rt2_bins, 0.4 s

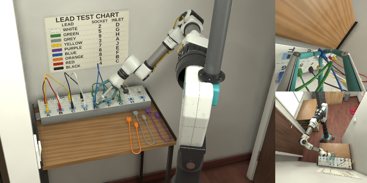R 487 -523 922, 62 25 -74, 67 31 67, 11, tips 0 -7 196, 14 6 198, -13 5 198. Base. Camera 100 1110 2116, 9 -83 -56, -99 -12 3

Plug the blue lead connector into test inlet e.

0 131 108 127 128 124 132 255 128 128 128 127 128 128 128 128 129 128 128 128
